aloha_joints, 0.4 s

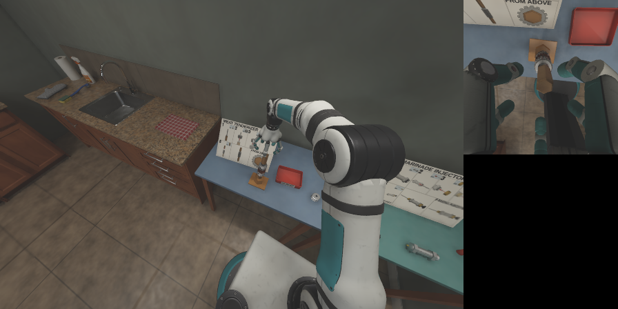R joints -36 36 83 0 61 166, 557 361 356, 0 0 -100, -65 -76 0, 82, tips 0 -49 147, 46 -15 147, 29 40 147, -29 40 147, -46 -15 147. Torso joints 903. Base. Camera 6 230 982, 52 33 -79, 54 -84 0
[-0.627, 0.629, 1.452, -0.001, 1.057, 2.901, 0.52, 0.000, -0.049, 0.147, 0.046, -0.015, 0.147, 0.029, 0.040, 0.147, -0.029, 0.040, 0.147, -0.046, -0.015, 0.147, 0.903, 0.000, 0.000, 0.000]

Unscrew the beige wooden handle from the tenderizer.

[-0.622, 0.670, 1.527, -0.002, 0.942, 2.896, 0.35, 0.000, -0.034, 0.147, 0.032, -0.010, 0.147, 0.020, 0.027, 0.147, -0.020, 0.027, 0.147, -0.032, -0.011, 0.147, 0.903, 0.000, 0.000, 0.000]
